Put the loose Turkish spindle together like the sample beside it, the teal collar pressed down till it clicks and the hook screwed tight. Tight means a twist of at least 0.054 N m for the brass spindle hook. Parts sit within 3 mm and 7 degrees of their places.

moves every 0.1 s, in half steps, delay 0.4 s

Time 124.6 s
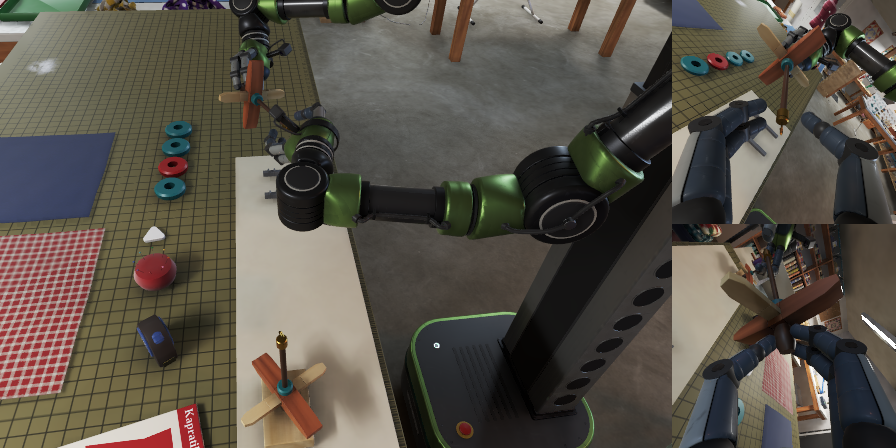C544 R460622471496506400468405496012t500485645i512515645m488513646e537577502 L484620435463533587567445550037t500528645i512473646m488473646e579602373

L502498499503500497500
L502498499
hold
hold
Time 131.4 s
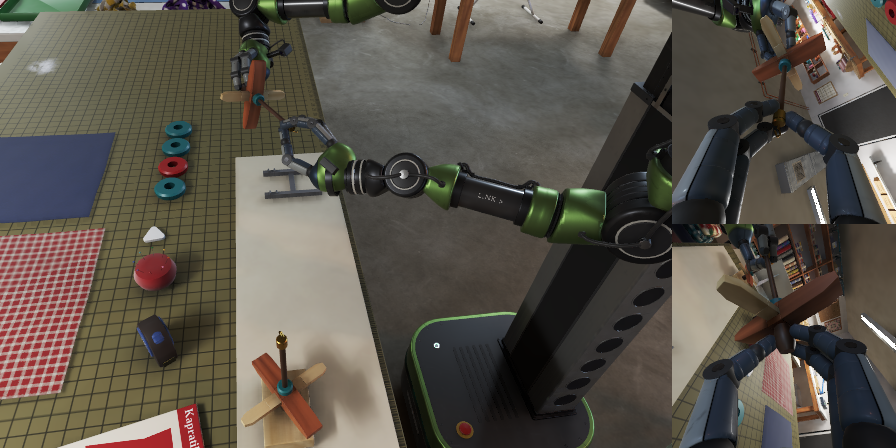C544 R460622471497506400468405496012t500485644i512514645m488512646e537577502 L484621435426473562440568458000t500509644i512486648m488499645e615613375

Rm500489495 Lt500515501i500491499m500481501
Lt500506501m500490501
hold
hold
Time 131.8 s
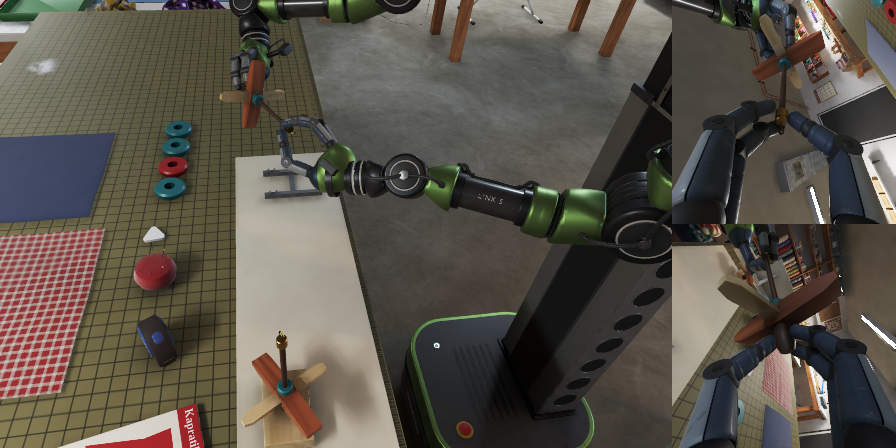C544 R460622471496506400468405496012t500485644i512515645m488513646e536576502 L484621435426473562440568458011t500515644i512482647m488492645e615613375

L505498495
L515496479
R507500496502502499500 L525492457
R513516491508506492500 L514474435500496500500
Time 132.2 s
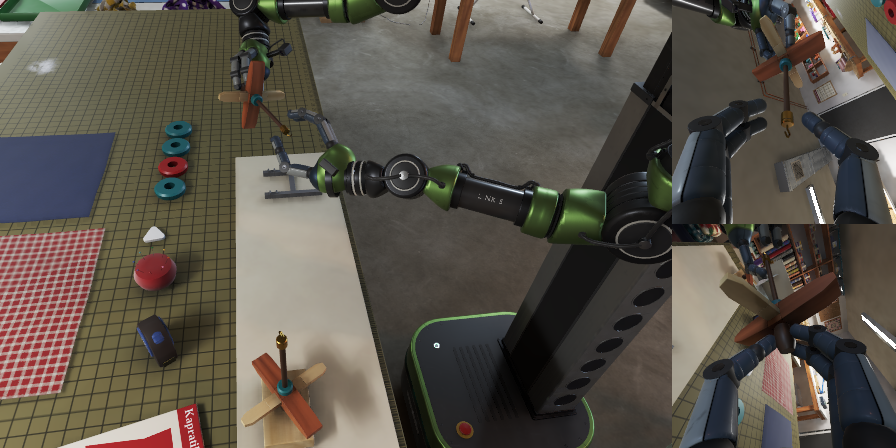C544 R460622471496506400468405496012t500484645i512515645m488513646e537577502 L484621435426473562440568458038t500528645i512473646m488473647e615613375

R519536480514510485500 L490452423501492502500
R523552466518516476500 L464434429501490502500
R524560454520520470500 L448426442501492502500
R522558444521524466500 L448430458
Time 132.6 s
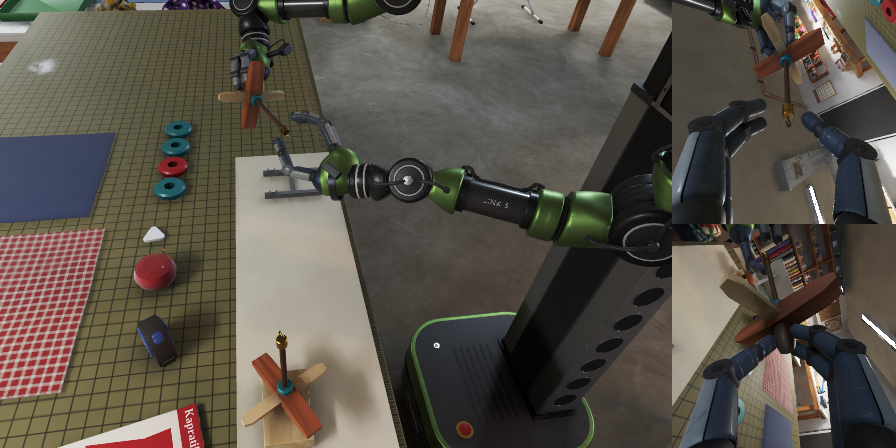C544 R460622471496506400468406495012t500484645i512515645m488513646e537577502 L486621431426473562440568458038t500528646i512473646m488473647e617613374

R521552433519526464500t500517493i500485494m500487495 L456436469500496500500
R519544422517528463500t500519491i500484493m500485494 L473446475500498500500
R521538415515528463500t500522490i500482492m500483493 L487452478
R522532409513528464500 L497456479
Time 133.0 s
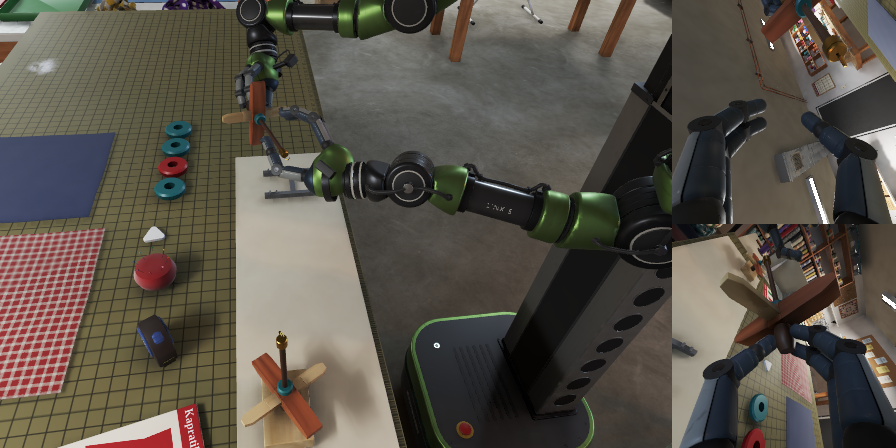C544 R463631466489517402455411489012t500484645i512515645m488513646e542584498 L480611421423472558442568456038t500528646i512473646m488473647e617613373

R523530407513528464500t500521490 L501458480500502500500
R523528407515530465500 L505460479
R524526409517530465500 L506460477500502498500
R526524410519530465500 L508460475500502498500
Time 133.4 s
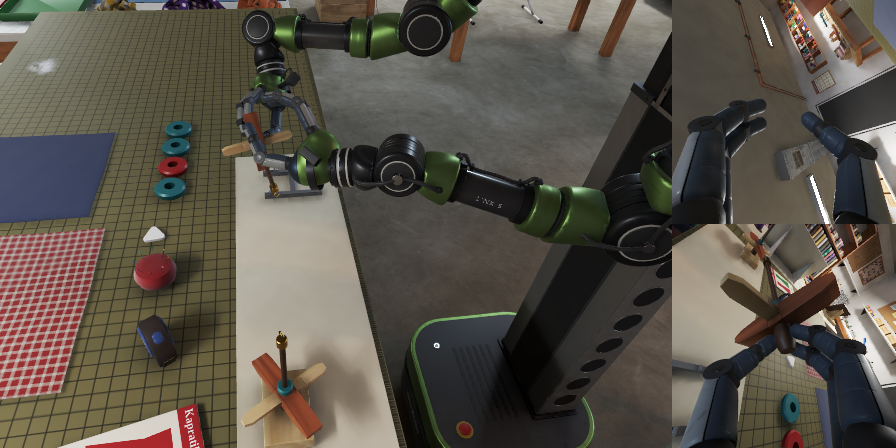C544 R465638454479530407436424490012t500485645i512515645m488512646e550592491 L475603417423473557442568455038t500528646i512473646m488473647e613613373

R529522408518530467500 L508458475500504498500
R531520409518530467500 L508458475
R535520410518532467500 L508460475500506500500
R537520410518532467500 L508462477
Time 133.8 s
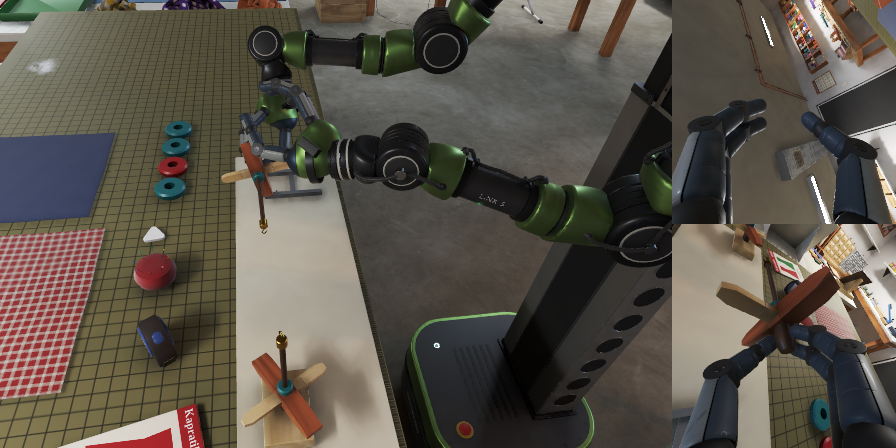C544 R469644439472543414421439495011t500485644i512515645m488512646e556598483 L475596413423473558442568455038t500528646i512473646m488473647e613613373

R537520410516532467500 L510464476500506500500
R538516411516532467500 L516466477
R540512411516532467500 L523470475500504500500
R544510412518532469500 L533472473500504500500
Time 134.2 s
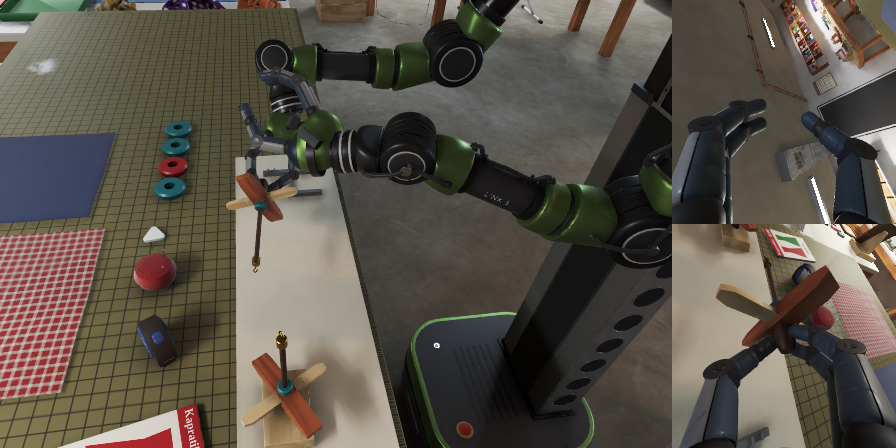C544 R473648425467557425411454504011t500485644i512515645m488512646e561601476 L476590410424474560442569457038t500528646i512473646m488473647e612613372

R546512414518532469500 L542474473500504502500
R543522426516528475500 L543476476
R537532441512522478500 L540480481
R526538463507514487500 L526486488
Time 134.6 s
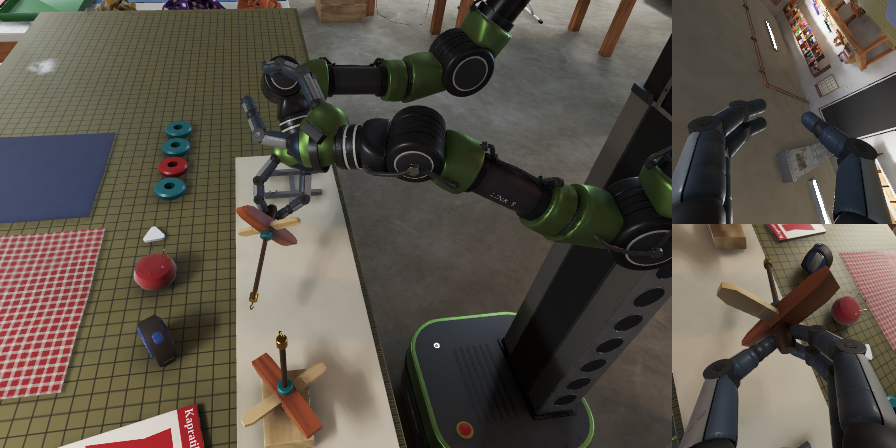C544 R479651411467570437406470517011t500485644i512515645m488512646e565602470 L478585406426474562441569458038t500528646i512473646m488473647e613613372

R513536482
R505526495
L503498503
hold
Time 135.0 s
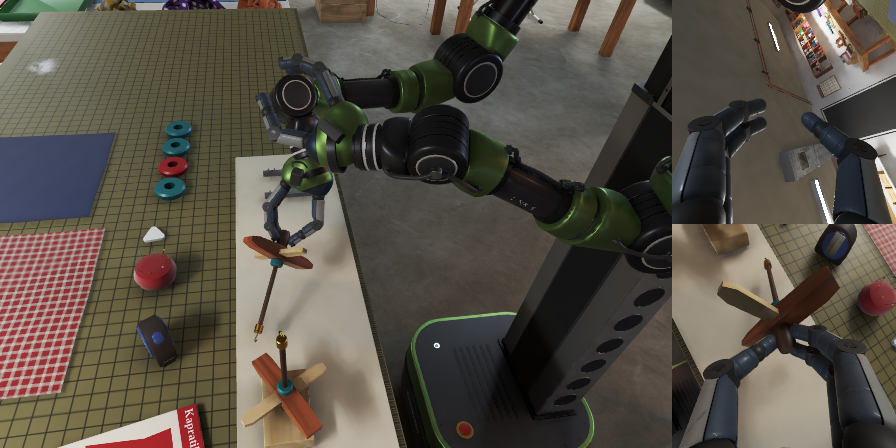C544 R485655399469580449406481529011t500485644i512515645m488512646e567603464 L485582402427473563440568459038t500528646i512473646m488473647e617613371

R504498501500500500500
hold
hold
hold
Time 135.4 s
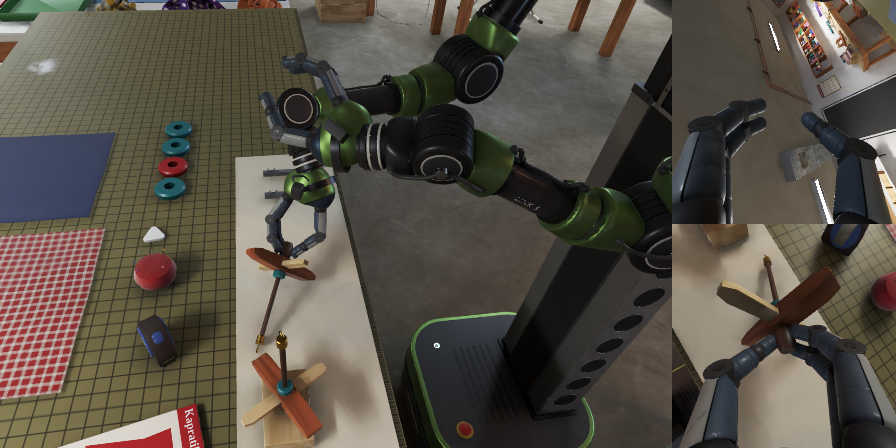C544 R486659398469581450406483531011t500485644i512515645m488512646e567602463 L485581401427473563440568459038t500528646i512473646m488473647e618613371

R500498502
R499500504 L501500502
R497500503
R499500504
L501498502
hold
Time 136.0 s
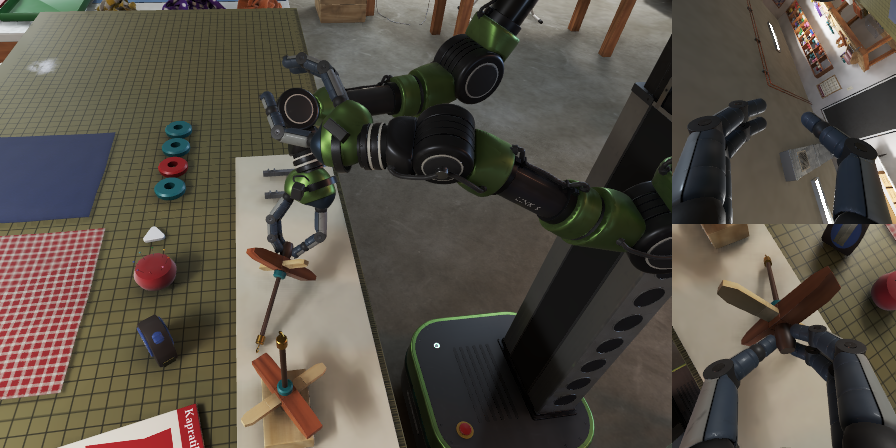C544 R486659398469581450406483531011t500485644i512515645m488512646e567602463 L486581401427473563440568459038t500528646i512473646m488473647e618613371

hold
R501504502499500498500
R501508502495502495500
R499512504491502494500
R501514504490500491500
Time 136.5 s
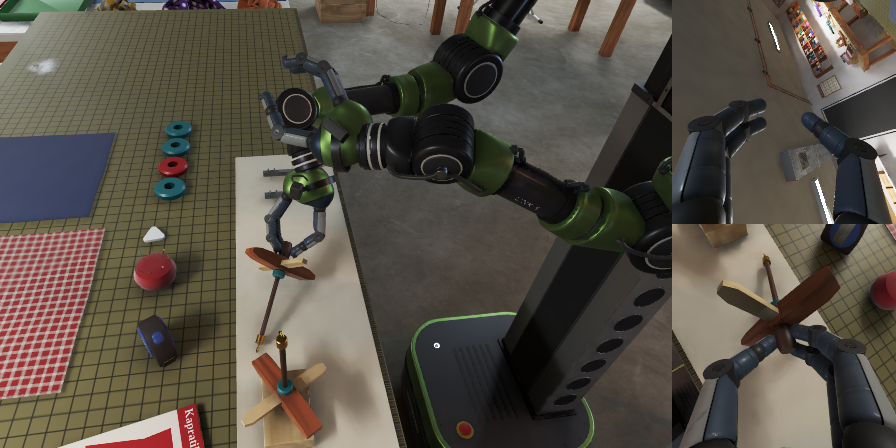C544 R486659398469581450406483531011t500485644i512515645m488512646e566602463 L485581402427473563440568459038t500528646i512473646m488473647e618613371

R501512504491500494500
R501508502493500494500
R502504500
R502502500
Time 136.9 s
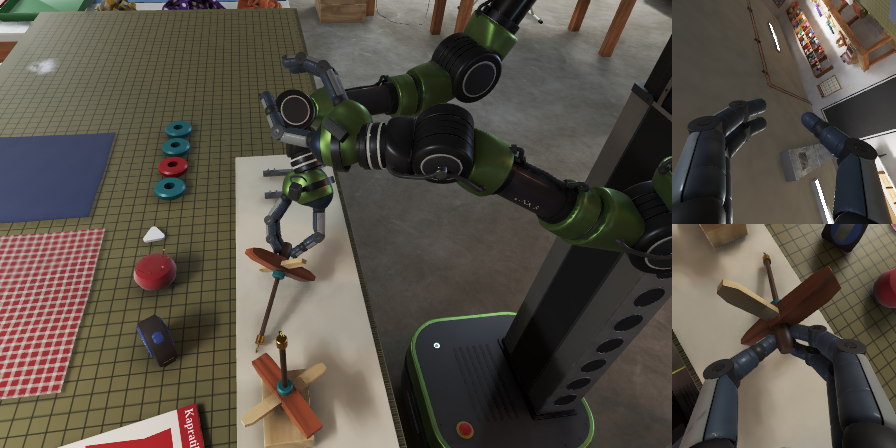C544 R486660399470581449406485531011t500485644i512515645m488512646e565602463 L485581402427473563440568459038t500528646i512473646m488473647e618613371

hold
R502500500
hold
Rt500515494i500485494m500488495
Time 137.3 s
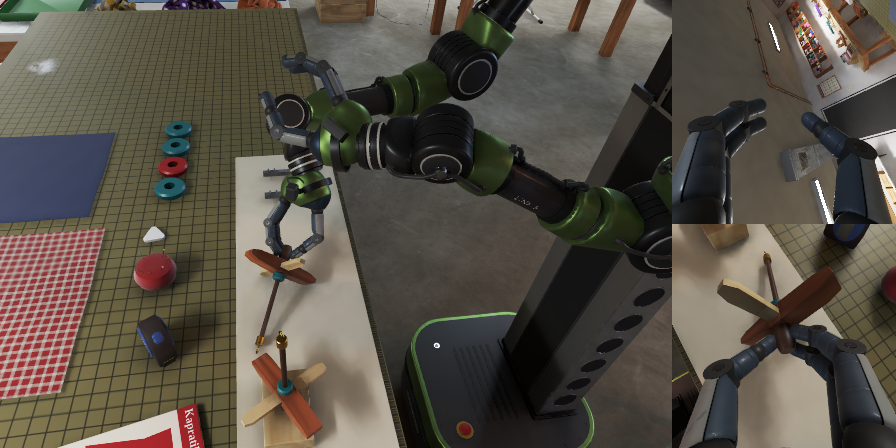C544 R485662399473579445406490532011t500485644i512515645m488512646e564601464 L485581402427473563440568459038t500528646i512473646m488473647e618613371

Rt500513495i500487495m500489496
hold
Rt500514494m500489495
hold
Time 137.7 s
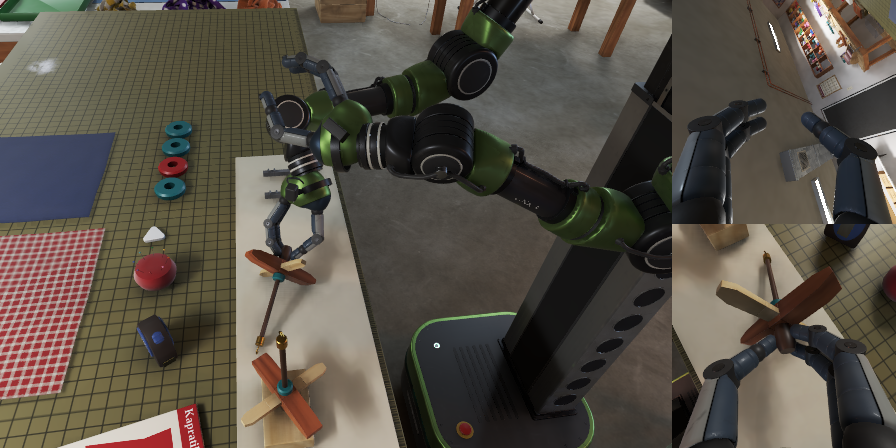C544 R485663399473579445406490532011t500485644i512515645m488512646e564601464 L485581402427473563440568459038t500528646i512473646m488473647e618613371

Rt500507498i500493498m500494498
Rt500500501i500499500m500500501
Rt500499500i500501500m500502500
Rt500498500i500503500m500503500
Rt500497499i500504500m500504499
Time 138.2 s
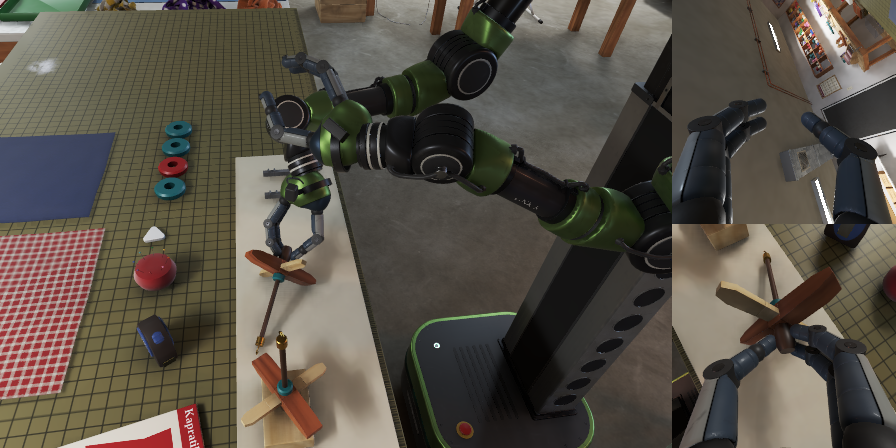C544 R485663399473579445406490532012t500485645i512515645m488512646e564601464 L485581402427473563440568459038t500528646i512473646m488473647e618613371

Rt500492499i500509500m500511499
Rt500483500i500517501m500518500
Rt500484500i500516501m500518500
hold
hold
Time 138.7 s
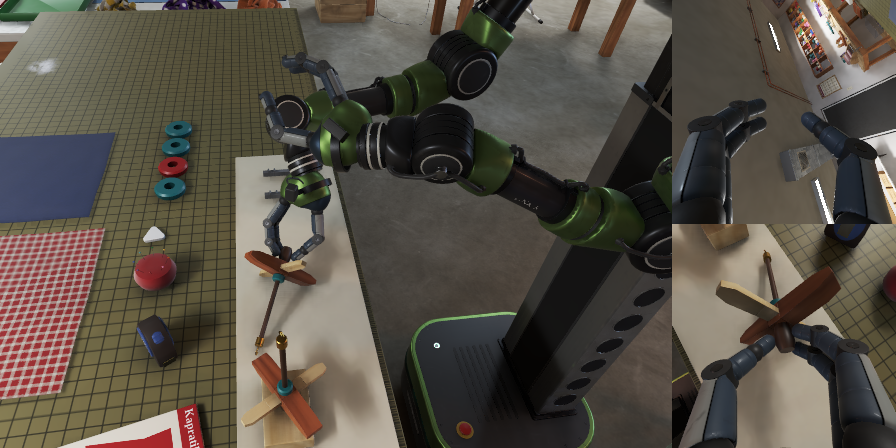C544 R485663399473579445406490532018t500482645i512518646m488516647e564601464 L485581402427473563440568459038t500528646i512473646m488473647e618613371

Rt500498500
hold
hold
hold
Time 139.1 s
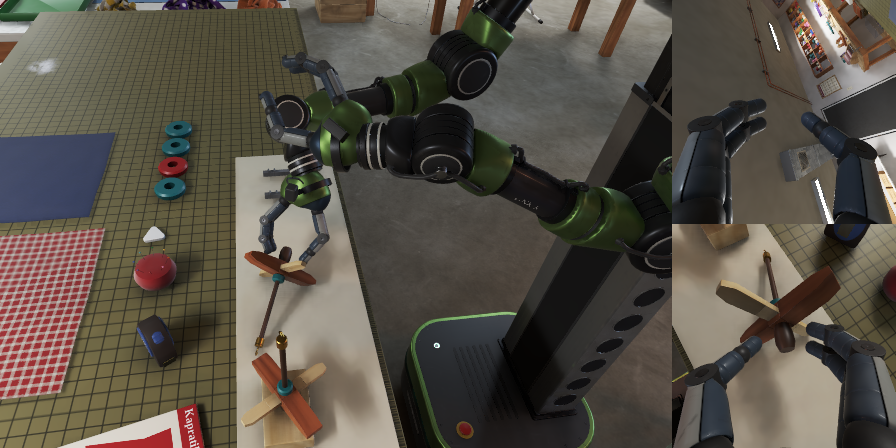C544 R485663399473579445406490532051t500465645i512534647m488533647e564601464 L485581402427473563440568459038t500528646i512473646m488473647e618613371

R506488508
R511468521498498500500
R521440538498500500500
R533414551498502500500
R538402557498506501500
R532406553497508503500
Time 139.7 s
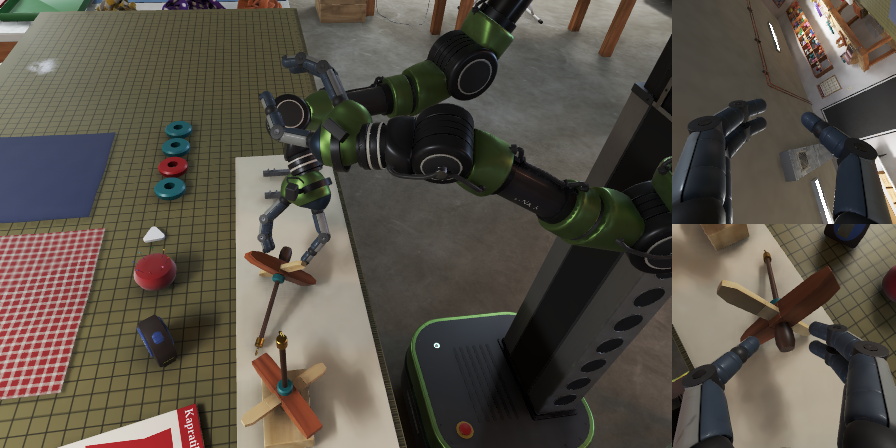C544 R486662399473579445406490532055t500464645i512535647m488536646e564601464 L485581402427473563440568459038t500528646i512473646m488473647e618613371

R522424545499510506500
R515442532499508504500
R507462520499506504500
hold
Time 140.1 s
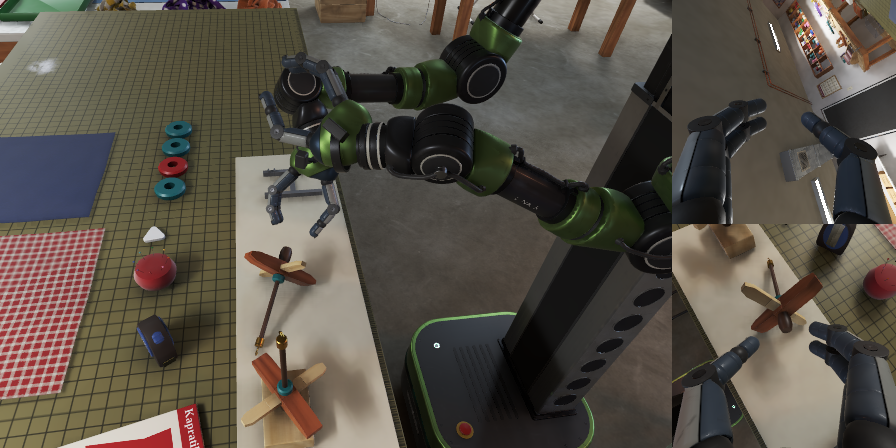C544 R490649407472579445406491534055t500464645i512535647m488536646e570605468 L485581402427473563440568459038t500528646i512473646m488473647e618613371

hold
hold
hold
hold
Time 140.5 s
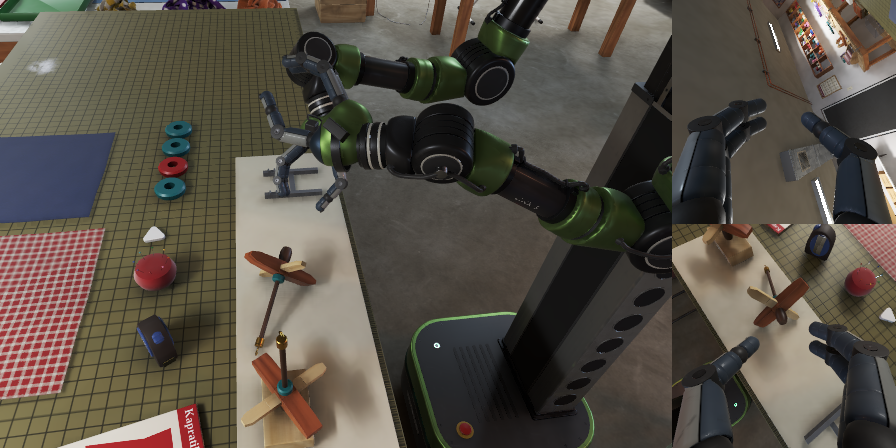C544 R492640412468578446408489538055t500464645i512535647m488536646e576607471 L486581402427473563440568459038t500528646i512473646m488473647e618613371

hold
hold
hold
hold
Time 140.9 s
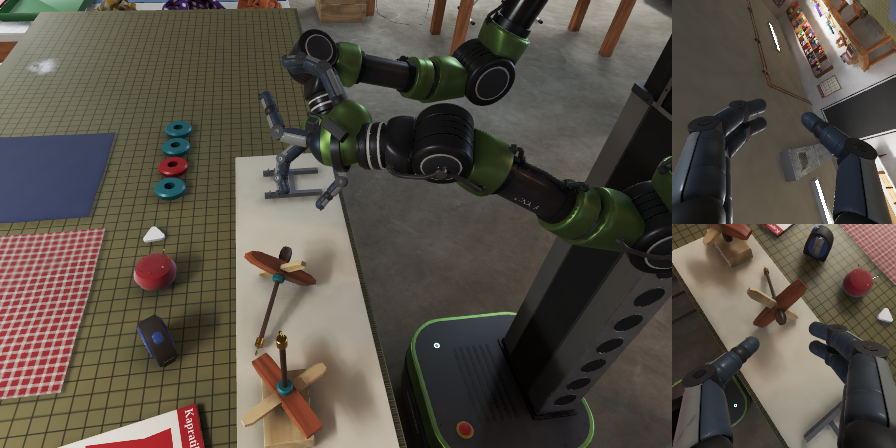C544 R492639412468577445408488538055t500464645i512535647m488536646e576608471 L485581402427473563440568459038t500528646i512473646m488473647e618613371

hold
hold
hold
hold
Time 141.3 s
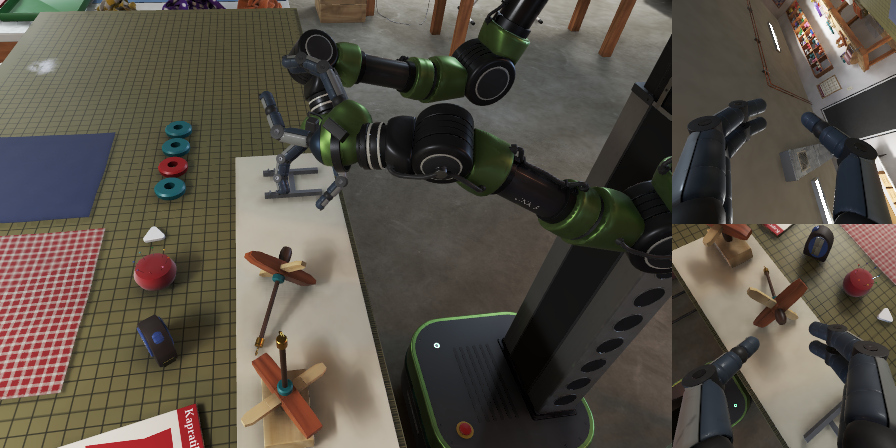C544 R492640412468577445408488538055t500464645i512535647m488536646e576608471 L485581402427473563440568459038t500528646i512473646m488473647e618613371

done
